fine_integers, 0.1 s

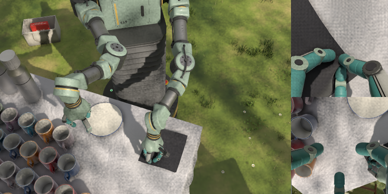R 599 -259 276, 0 0 -100, 0 100 0, 56, tips 0 -36 147, 31 18 146, -31 18 146. L 686 -16 18, 29 -16 -94, 81 -48 33, 11, tips 0 7 148, 17 -6 147, -14 -5 147. Camera 1193 -54 1278, -56 4 -83, 15 99 -5
59873,-25939,27632,-3,-31406,5,5603,0,-3578,14658,3133,1792,14647,-3140,1795,14647,68616,-1646,1841,24622,14161,2485,1077,0,733,14793,1720,-596,14669,-1365,-522,14692

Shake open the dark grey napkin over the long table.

59926,-25970,27588,1,-31416,6,5615,0,-3641,14632,3149,1751,14655,-3147,1751,14656,68407,-1439,1236,24640,14207,2392,0,0,533,14693,1120,-596,14669,-792,-434,14665
